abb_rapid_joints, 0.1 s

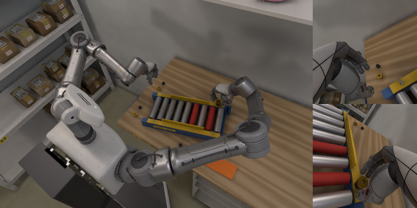R joints 90 67 -110 79 -28 47 102, 668 -256 98, -1 0 -100, 27 96 0, 38, tips 14 24 134, 25 78 135, 7 77 135, -11 44 71. L joints 91 55 -82 136 62 -96 118, 561 109 180, 0 1 -100, -95 -31 0, 39, tips 14 -23 134, 26 -77 135, 7 -78 136, -11 -43 71. Torso joints 631. Base. Camera -41 -505 1103, 41 43 -80, 59 -80 -12
T_ROB_R: MoveAbsJ [89.5,66.9,-109.9,78.5,-27.7,46.8,102.1], vmax, fine, tool0;
T_ROB_R: g_MoveTo 37.8;
T_ROB_R: Set_thumb [14.1,23.6,134.2];
T_ROB_R: Set_index [25.2,77.7,135.3];
T_ROB_R: Set_middle [7.1,77.3,134.8];
T_ROB_R: Set_ring [-10.5,43.6,71.4];
T_ROB_L: MoveAbsJ [91.4,55.2,-81.7,136.1,62.0,-96.5,118.3], vmax, fine, tool0;
T_ROB_L: g_MoveTo 38.6;
T_ROB_L: Set_thumb [14.0,-22.8,133.8];
T_ROB_L: Set_index [26.0,-77.4,135.4];
T_ROB_L: Set_middle [6.9,-77.9,135.5];
T_ROB_L: Set_ring [-10.8,-43.3,71.3];
Set_torso [630.9];
Set_base [0.0,0.0,0.0];

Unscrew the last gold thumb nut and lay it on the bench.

T_ROB_R: MoveAbsJ [89.5,67.0,-109.8,78.6,-27.7,46.7,101.8], vmax, fine, tool0;
T_ROB_R: g_MoveTo 35.8;
T_ROB_R: Set_thumb [14.6,25.7,134.2];
T_ROB_R: Set_index [25.2,76.3,135.3];
T_ROB_R: Set_middle [7.1,75.9,134.8];
T_ROB_R: Set_ring [-10.4,43.6,71.1];
T_ROB_L: MoveAbsJ [91.4,55.2,-81.7,136.2,62.0,-96.5,118.3], vmax, fine, tool0;
T_ROB_L: Set_thumb [13.7,-23.0,133.8];
T_ROB_L: Set_middle [7.0,-78.1,135.6];
T_ROB_L: Set_ring [-10.8,-43.3,71.4];
